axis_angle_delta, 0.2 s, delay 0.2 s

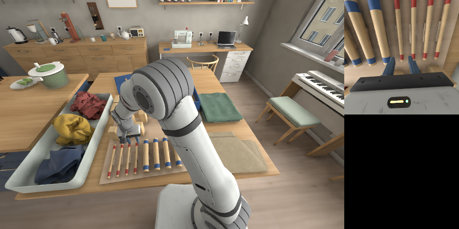R 374 393 927, 0 -1 -100, -20 98 -1, 36. Base. Head 3 46. Camera 4 154 1542, 70 3 -72, 5 -100 0

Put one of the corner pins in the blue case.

position: -0.1 -0.1 -1.9; rotation: 0.76 0.20 -0.61 0.1
base: 0.0 0.0 0.0
head: -0.1 0.0
